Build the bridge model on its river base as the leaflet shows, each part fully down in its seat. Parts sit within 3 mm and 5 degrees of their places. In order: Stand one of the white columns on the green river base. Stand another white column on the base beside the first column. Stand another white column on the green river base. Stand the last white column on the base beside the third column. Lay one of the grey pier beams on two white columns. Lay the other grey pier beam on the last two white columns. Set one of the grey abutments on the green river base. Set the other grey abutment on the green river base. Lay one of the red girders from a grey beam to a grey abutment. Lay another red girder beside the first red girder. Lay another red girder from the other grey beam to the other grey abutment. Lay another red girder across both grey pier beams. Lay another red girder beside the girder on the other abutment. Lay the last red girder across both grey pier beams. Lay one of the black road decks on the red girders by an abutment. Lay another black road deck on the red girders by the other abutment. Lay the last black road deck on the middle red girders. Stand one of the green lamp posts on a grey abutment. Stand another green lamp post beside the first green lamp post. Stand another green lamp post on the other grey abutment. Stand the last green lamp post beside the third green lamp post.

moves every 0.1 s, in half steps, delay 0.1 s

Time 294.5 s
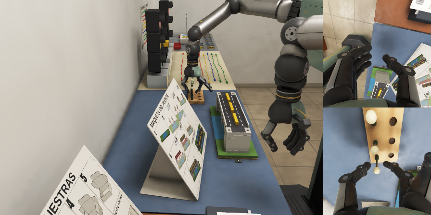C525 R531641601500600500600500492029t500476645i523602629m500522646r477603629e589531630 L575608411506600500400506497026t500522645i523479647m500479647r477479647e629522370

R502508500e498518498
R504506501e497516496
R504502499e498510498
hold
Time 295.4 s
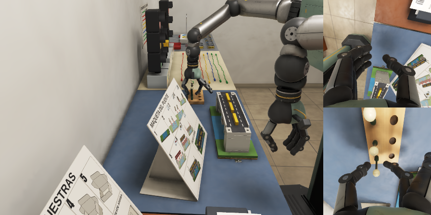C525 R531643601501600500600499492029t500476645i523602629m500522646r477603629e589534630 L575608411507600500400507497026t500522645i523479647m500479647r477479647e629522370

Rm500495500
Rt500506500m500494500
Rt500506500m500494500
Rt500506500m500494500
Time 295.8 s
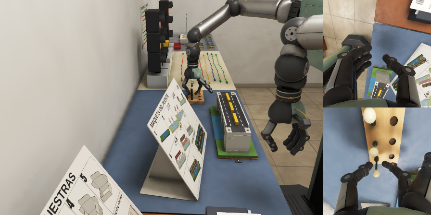C525 R531643601500600500600500492020t500481645i523602629m500518647r477603629e589534631 L575608411506600500400506497026t500522645i523479647m500479647r477479647e629522370

Rt500506500m500494500
Rt500506500m500494500
Rt500506500m500494500
Rt500506500m500494500
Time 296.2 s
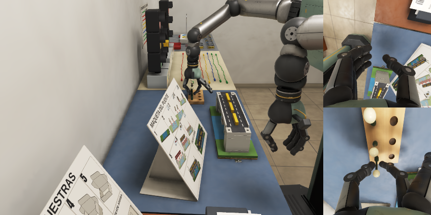C525 R531643601500600500600500492005t500488645i523602629m500511647r477603629e589534630 L575608411506600500400506497026t500522645i523479647m500479647r477479647e629522370

Rt500506500m500494500
Rt500504498i500499501m500493497r500499501
Rt500507496i500495504m500487493r500495504
Rt500510494i500494505m500482490r500494505
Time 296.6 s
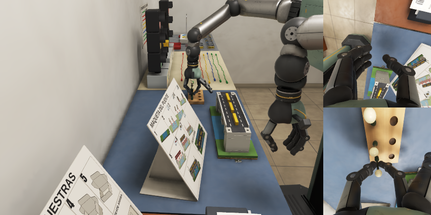C525 R531643601500600500600500492001t500491646i523602629m500509648r477602629e589534630 L575608411506600500400506497026t500522645i523479647m500479647r477479647e629522370

Ri500494505m500483491r500494505
R502496502t500512495i500494505m500483492r500494505
R502490502t500511495i500494505r500494505
R502486500t500508497i500493505m500487495r500493505
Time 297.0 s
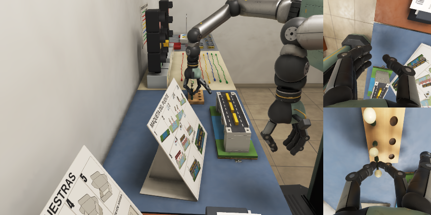C525 R531643601501600500600499492000t500491645i523596634m500508647r477596634e589534631 L575608411506600500400507497026t500522645i523479647m500479647r477479647e629522370

R502486500t500505498i500493504m500491496r500493504
R502484500i500495503r500494504
R502480500i500495503r500495503
R502476502i500495503r500495503
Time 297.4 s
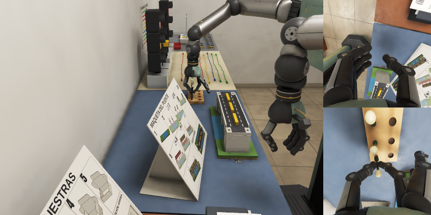C525 R531640601500600500600500492000t500491645i523588640m500509647r477588640e590533631 L575608411506600500400506497026t500522645i523479647m500479647r477479647e629522370

R502472502i500496502r500498501
R500468502
R500462500r500499500
R502448498
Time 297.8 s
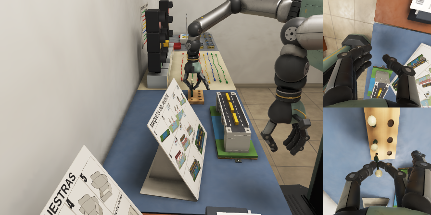C525 R531634602500600500600500492000t500491645i523583642m500509647r477585642e591530632 L575608411506600500400506497026t500522645i523479647m500479647r477479647e629522370

R503436495
R508440485502500498500
R511448466501500496500
R512460449499500494500e482476476
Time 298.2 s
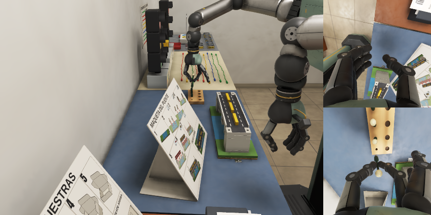C525 R531622600501600500600499492000t500491645i523583642m500509647r477583642e592525633 L575608411506600500400506497026t500522645i523479647m500479647r477479647e629522370

R512468437499500494500e477468467
R514470433499500494500e474466464
R518472432499500494500e474474466
R518476434499500494500e476478463
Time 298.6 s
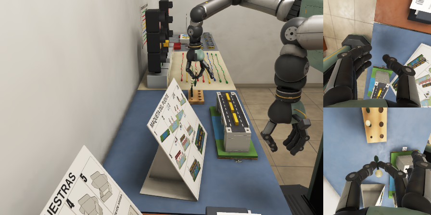C525 R534614587505600500600495492000t500491645i523583642m500509647r477583642e588519627 L575608410506600500400506497026t500522645i523479647m500479647r477479647e629522370

R516478433e475470457
R514484431e475476457
R513490429e473488460
R513496429
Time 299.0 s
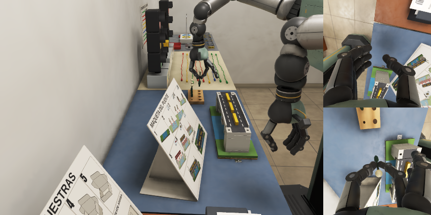C525 R537610572507600500599493492000t500491645i523583642m500509647r477583642e584513619 L575608410506600500400506497026t500522645i523479647m500479647r477479647e629522370

R511496429
R513498429
R513498429
R511496429
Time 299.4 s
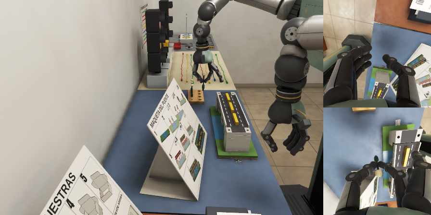C525 R540609556507600500599493492000t500491645i523583642m500509647r477583642e578512610 L575608410507600500400507497026t500522645i523479647m500479647r477479647e629522370

R512496431
R513496429e479490441
R511496427e484476434
R511494427e486482433
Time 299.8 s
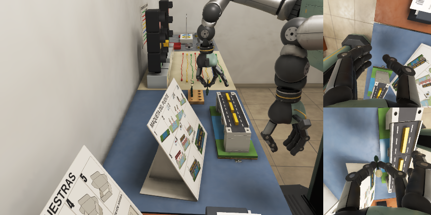C525 R542609538507600500599493492000t500491645i523583642m500509647r477583642e573510595 L575608410507600500400507497026t500522645i523479647m500479647r477479647e629522370

R513496429e485496440
R512496431
R512498431
R511498429
